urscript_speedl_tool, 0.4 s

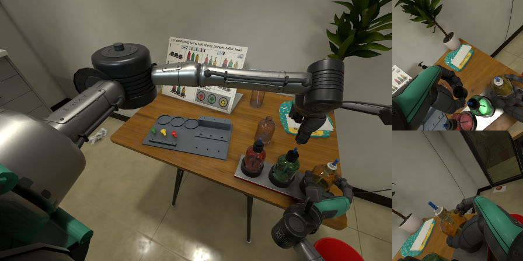R 342 466 254, 34 26 91, 94 0 -35, 55, tips 15 8 124, 24 78 125, 6 79 125, -10 42 56, -22 41 51. L 266 351 317, -1 100 -1, -59 -1 -81, 22, tips 14 -27 124, 24 -65 125, 7 -64 125, -10 -43 56, -22 -42 51. Base. Head 27 39. Camera 1304, -4 71 71, 100 5 0

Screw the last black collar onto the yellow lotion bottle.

speedl(in_tool([0.000, 0.000, 0.000, 0.00, 0.00, 0.00]), a=5) # right
rq_move(149) # right
set_thumb([0.000, 0.000, 0.000]) # right
set_index([0.000, 0.000, 0.000]) # right
set_middle([0.000, 0.000, 0.000]) # right
set_ring([0.000, 0.000, 0.000]) # right
set_little([0.000, 0.000, 0.000]) # right
speedl(in_tool([0.177, 0.003, -0.007, 0.01, 0.00, -0.51]), a=5) # left
rq_move(235) # left
set_thumb([0.000, 0.000, 0.000]) # left
set_index([0.000, 0.000, 0.000]) # left
set_middle([0.000, 0.000, 0.000]) # left
set_ring([0.000, 0.000, 0.000]) # left
set_little([0.000, 0.000, 0.000]) # left
set_base([0.000, 0.000, 0.000])
set_head([0.00, 0.00])
